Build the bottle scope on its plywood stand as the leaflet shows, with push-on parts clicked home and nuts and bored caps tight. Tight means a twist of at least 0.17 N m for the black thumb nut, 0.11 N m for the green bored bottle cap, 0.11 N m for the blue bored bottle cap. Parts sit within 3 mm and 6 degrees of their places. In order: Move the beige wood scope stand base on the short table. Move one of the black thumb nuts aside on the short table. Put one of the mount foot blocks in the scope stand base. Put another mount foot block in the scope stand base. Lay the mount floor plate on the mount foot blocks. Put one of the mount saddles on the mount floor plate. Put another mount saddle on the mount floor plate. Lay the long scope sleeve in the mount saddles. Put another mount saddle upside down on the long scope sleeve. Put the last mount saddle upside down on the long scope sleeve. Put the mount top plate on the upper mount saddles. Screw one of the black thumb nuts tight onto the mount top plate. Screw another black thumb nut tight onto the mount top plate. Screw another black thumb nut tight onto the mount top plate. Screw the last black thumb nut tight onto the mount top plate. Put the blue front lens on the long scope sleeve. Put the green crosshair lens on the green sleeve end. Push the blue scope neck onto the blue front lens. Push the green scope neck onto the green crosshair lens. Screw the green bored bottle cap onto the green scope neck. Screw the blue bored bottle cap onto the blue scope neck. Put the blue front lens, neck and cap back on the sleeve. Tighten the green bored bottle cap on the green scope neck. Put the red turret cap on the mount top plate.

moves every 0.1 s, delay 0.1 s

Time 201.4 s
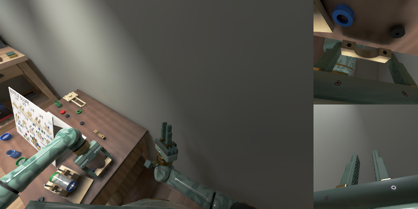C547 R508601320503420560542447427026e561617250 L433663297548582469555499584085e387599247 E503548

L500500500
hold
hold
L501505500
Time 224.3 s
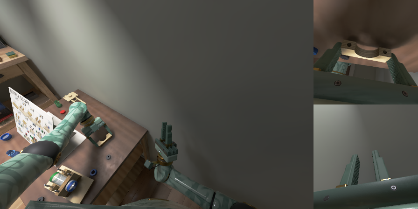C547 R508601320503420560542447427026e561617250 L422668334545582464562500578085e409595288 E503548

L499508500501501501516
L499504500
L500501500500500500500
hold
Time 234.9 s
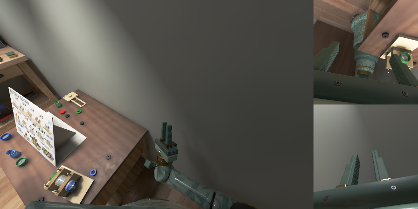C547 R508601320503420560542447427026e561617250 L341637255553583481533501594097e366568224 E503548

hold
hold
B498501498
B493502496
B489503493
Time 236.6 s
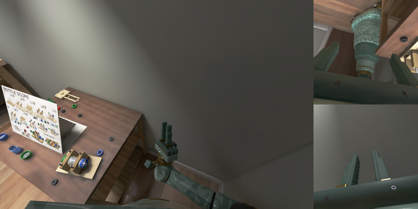C547 R507601320503420560542447427026e561617249 L341637254553583481533501594097e366568224 E503548

B449517469
B448517468
B449518468
B449518469
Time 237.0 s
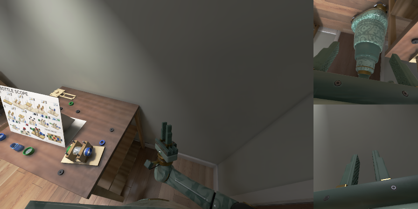C547 R508601320503420560542447427026e561617250 L341637254553583481533501594097e366568224 E503548

B449517469
B451516470
B452516471
B455515472
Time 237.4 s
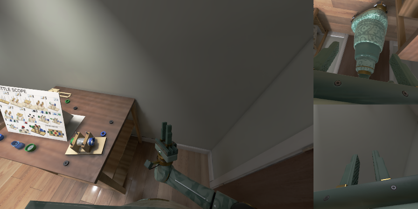C547 R508601320503420560542447427026e561617250 L341637255553583481533501594097e366568224 E503548

B457514474
B460513476
B464512478
B467511479
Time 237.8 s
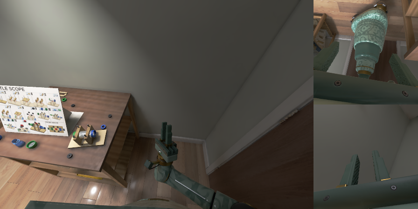C547 R508601321503420560542447427026e561617250 L341637255553583481533501594097e366568224 E503548

B470510482
B474508485
B479507487
B484505490
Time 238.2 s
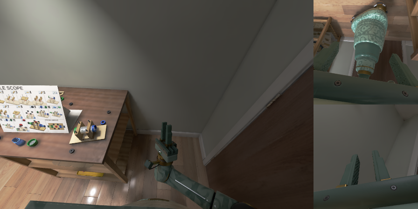C547 R508601321503420560542447427026e561617250 L341637255553583481533501594097e367568224 E503548

B488504492
B492502495
hold
B499501500
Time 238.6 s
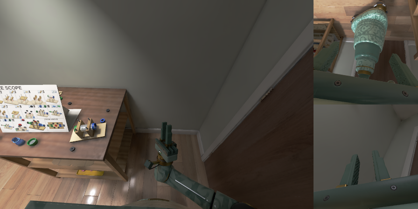C547 R508601320503420560542447427026e561617250 L341637255553583481533501594097e367568224 E503548

B499503499
B498504497
B498505496
B497506496
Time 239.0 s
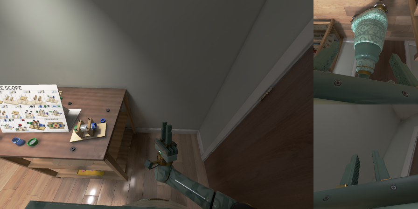C547 R508601320503420560542447427026e561617250 L341637255553583481533501594097e366568224 E503548

B495508495
B494510493
B494511492
B493513492
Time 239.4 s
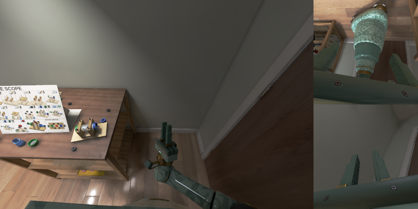C547 R508601320503420560542447427026e561617249 L341637255553583481533501594097e366568224 E503548

B492514491
B491515490
B490517489
B490518488
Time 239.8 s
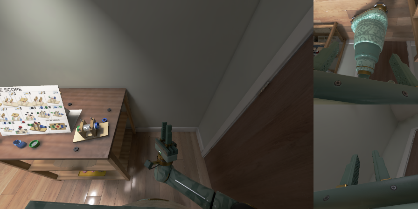C547 R508601320503420560542447427026e561617250 L341637254553583481533501594097e366568224 E503548

B490519487
B489521486
B487522485
B487523484
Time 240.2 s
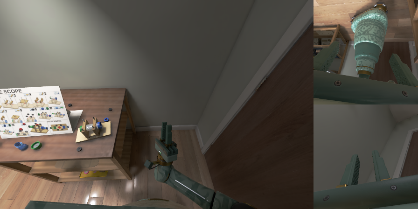C547 R507601320503420560542447427026e560617248 L341637254553583481533501594097e365568224 E503548

B486524484
B486525483
B486527482
B484528482
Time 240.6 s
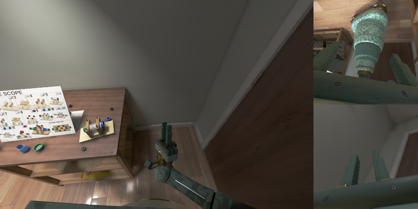C547 R507601320503420560542447427026e559617249 L341637255553583481533501594097e365568224 E503548

B484528481
B484529480
B483531480
B483531480
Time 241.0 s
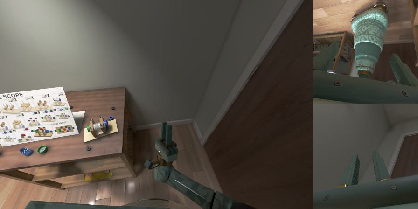C547 R507601320503420560542447427026e559617248 L341637254553583481533501594097e364568224 E503548

B482532479
B482532478
B482533477
B481534477
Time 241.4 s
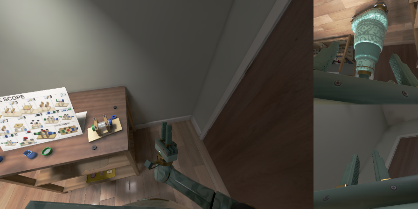C547 R508601320503420560542447427026e559617248 L341637255553583481533501594097e364568224 E503548

B481535477
B480535477
B480535477
B481536476
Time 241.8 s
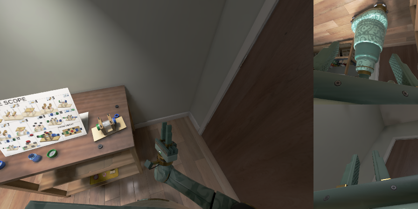C547 R508601320503420560542447427026e561617250 L341637255553583481533501594097e367568224 E503548

B480536476
B480537476
B480537476
B480537475
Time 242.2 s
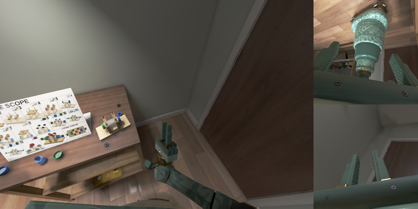C547 R508601320503420560542447427026e561617250 L341637255553583481533501594097e366568224 E503548

B480536475
B480536475
B480537476
B479537476
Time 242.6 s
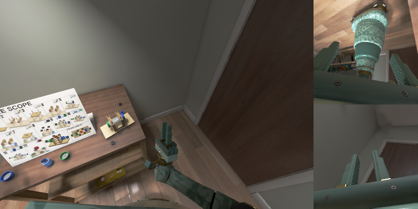C547 R507601320503420560542447427026e559617248 L341637255553583481533501594097e364568224 E503548

B480536476
B480536476
B480536476
B481536476
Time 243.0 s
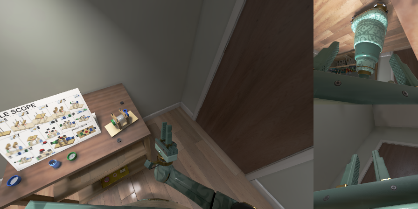C547 R508601320503420560542447427026e559617248 L341637254553583481533501594097e364568224 E503548

B481535476
B481535477
B481534477
B481533478
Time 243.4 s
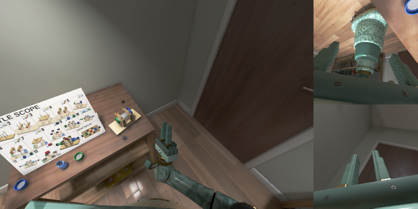C547 R507601320503420560542447427026e559617248 L341637255553583481533501594097e364568224 E503548

B482533478
B482532479
B482531479
B483531479
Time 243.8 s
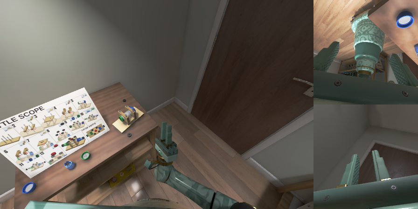C547 R508601320503420560542446427026e560617248 L341637254553583481533501594097e365568224 E503548

B484530480
B484528481
B484528482
B485527482
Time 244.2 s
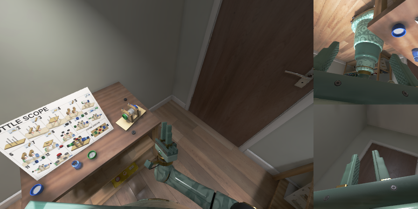C547 R508601320503420560542446427026e560617248 L341637254553583481533501594097e365568224 E503548

B486525483
B487524484
B487523484
B487522485
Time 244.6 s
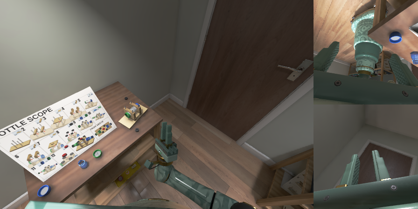C547 R508601320503420560542447427026e561617250 L341637255553583481533501594097e366568224 E503548

B488521486
B489520487
B490518488
B491517489
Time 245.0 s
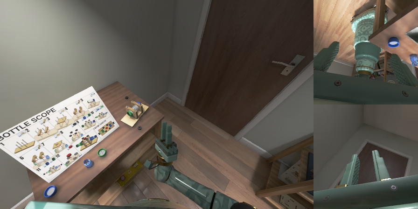C547 R508601320503420560542447427026e560617249 L341637255553583481533501594097e366568224 E503548

B491516490
B492514491
B493513491
B494511492
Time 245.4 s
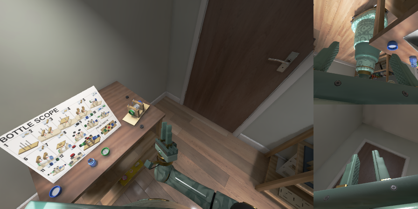C547 R508601320503420560542447427026e561617249 L341637255553583481533501594097e366568224 E503548

B494509493
B495508494
B496507496
B497506497
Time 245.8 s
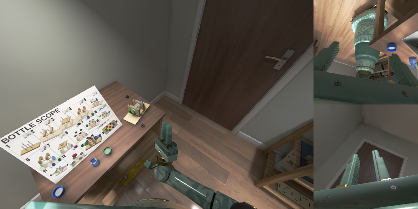C547 R508601320503420560542447427026e561617250 L341637255553583481533501594097e366568224 E503548

B498504497
B499502498
hold
hold
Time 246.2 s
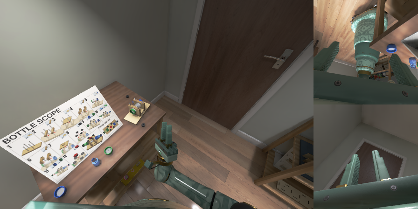C547 R508601320503420560542447427026e561617250 L341637255553583481533501594097e367568224 E503548

hold
B499502499
B497506496
B493512492
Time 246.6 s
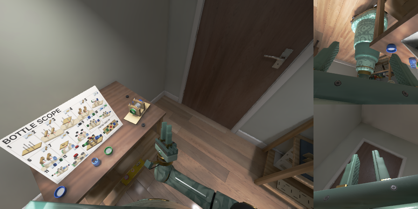C547 R507601320503420560542447427026e561617250 L341637254553583481533501594097e366568224 E503548

B490518488
B487523485
B485527483
B484530481
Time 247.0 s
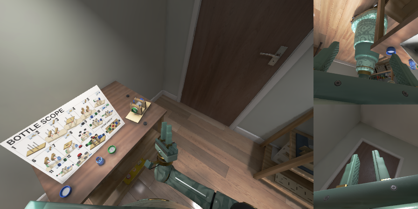C547 R507601320503420560542447427026e562617251 L341637254553583481533501594097e368568224 E503548

B484530480
B484529481
B486526483
B488522485
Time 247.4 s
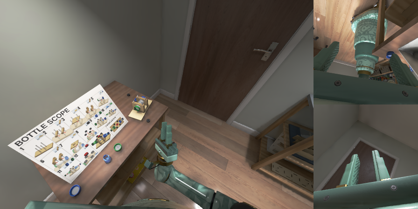C547 R508601320503420560542447427026e563617251 L341637255553583481533501594097e368568224 E503548

B490517489
B494511493
B497505497
hold
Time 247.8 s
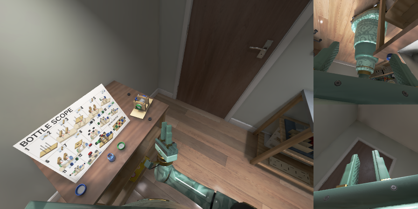C547 R508601320503420560542447427026e561617250 L341637255553583481533501594097e367568224 E503548

hold
hold
hold
hold
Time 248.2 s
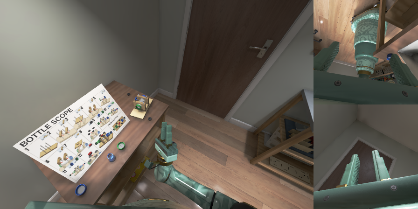C547 R508601320503420560542447427026e561617250 L341637255553583481533501594097e367568224 E503548

hold
hold
R500503500 L500502500
R500508500e500508500 L500507500e500506501
R500513500e502515500 L500512500e500512500
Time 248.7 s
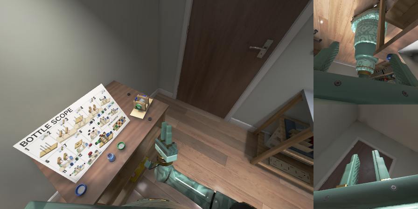C547 R508602320503420560542447427026e561617250 L341638255553583481533501594097e366568224 E503548

R500517500e503520501 L500517500e500516501
R500521500e501521501 L500521500e500519502
R500525500e499522501 L500525499e501522504
R500526500e499521501 L500525499e501523504
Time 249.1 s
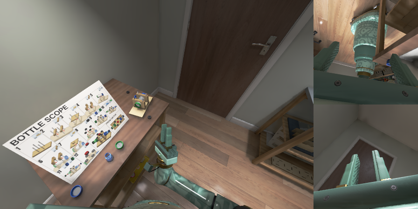C547 R507602318503420560542446427026e561617247 L340638251553583481533501594097e366568222 E503548

R501523500500500500500e501521501 L501522500e501521503
R501520500e502521501 L501520500e501519502
R500520500e502521502 L500520500499500500500e501520503
R500521500e502522502 L500521500e501521503
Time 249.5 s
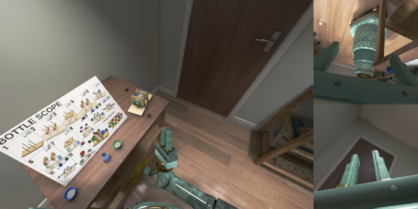C547 R507603315503420560542446427026e561617245 L340639248553582480533502594097e367568220 E503548

R500521500e502522501 L500521500e501520502
R500520500e503522502 L500519499e501519501
R500520500e503522502 L500520500e501519501
R500521500499500500500e503522502 L500521500e501520502
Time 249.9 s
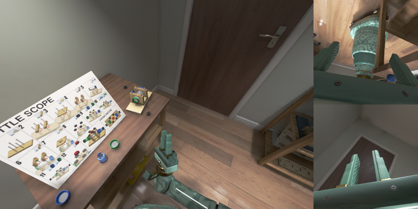C547 R507603311503420560542446427026e561616242 L340638245553582480533502594097e367566218 E503548

R500521500e502521501 L500521500e502520502
R501520499e501521502 L501520500e502520502
R501520499e501521502 L501520500e502519502
R500519500e501521503 L500519500e501518502
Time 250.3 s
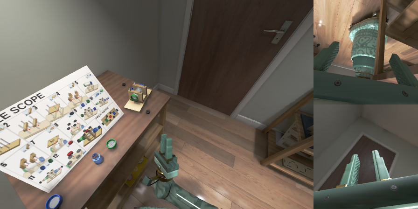C547 R507603307503421561542446427026e562618238 L340638241553582480533502594097e367567215 E503548

R500518500e502521503 L500518499e501518502
R500518500e502521503 L500518499e502518502
R500519500e502521503 L500520500e502519502
R500520499501500500500e501521503 L500521500e502520503
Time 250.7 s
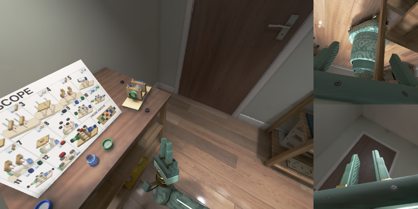C547 R506602302503421561542446427026e563618235 L340638236553582480533502594097e368566211 E503548

R500518499e502521503 L500519500e502519502
R500514500e504521503 L500515500501500500500e501516500
R501509500e505516503 L500509500e501511499
Re503508502 L500504500
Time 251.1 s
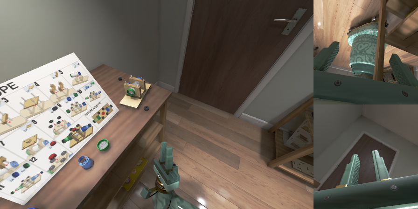C547 R506600298503420561542446427026e564617232 L340636232553583481533501594097e368564208 E503548

hold
R500500499
R500501499
hold
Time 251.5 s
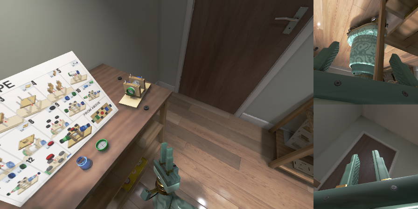C547 R506599297503420560542446427026e564618232 L339635231553583481533501594097e368564207 E503548

hold
Le503505499
Le505511499
Le506515500
hold
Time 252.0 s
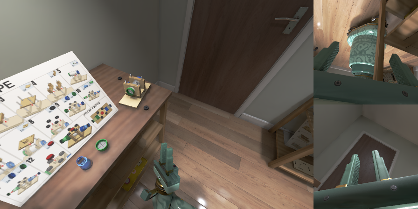C547 R506599297503420560542446427026e564618232 L339635231553583481533501594097e370568207 E503548

hold
hold
L497494503500498501500
L493486507500494502500
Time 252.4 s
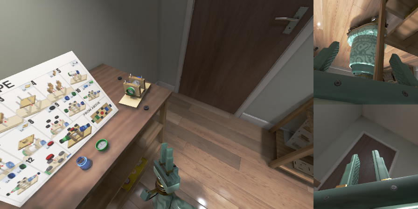C547 R506599297503420560542446427026e564618232 L339635232553583481533501595097e370568207 E503548

L486474513500490503500
L481463518499486504500
L477456522499483505500
L475454524499482505500
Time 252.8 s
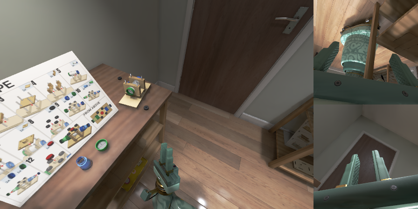C547 R506599297503420560542446427026e564618232 L334625237551585488519503598097e367561209 E503548

L474455526499481505500e489479520
L472458530499480505506e490483527
L470472537500476505500e489488538
L471487545500471504500e493493545
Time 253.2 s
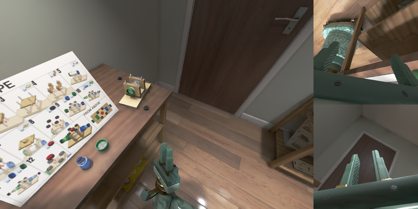C547 R506600297503420560542446427026e564618232 L320604251545589503485504599103e361550222 E503548

L482495551501469503500
L494497555502469502500
L505499556502471501500
L513500558503473500500
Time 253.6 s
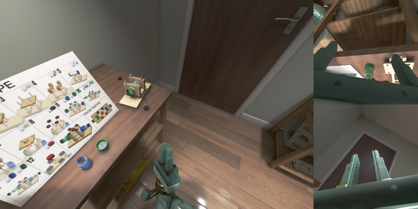C547 R506600298503420560542446427026e564618232 L314602274536590523443502582103e360550230 E503548

L517500555504476499500
L518499549504480499500e500502495
L514500536503485499500
L509500522502491499500
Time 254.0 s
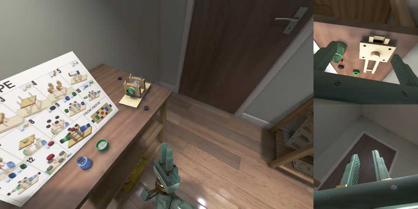C547 R506600297503420560542446427026e564618232 L321602296527589536419500559103e360551228 E503548

L504500510501496499500
hold
hold
hold
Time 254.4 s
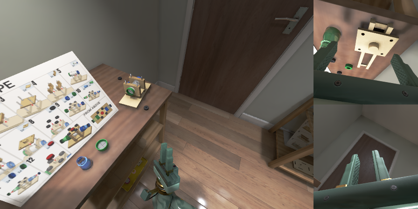C547 R506600297503420560542446427026e564618232 L323602300526589539416501554103e360551228 E503548

hold
L499504504
L497509509
L497514515
L497517516500499500500
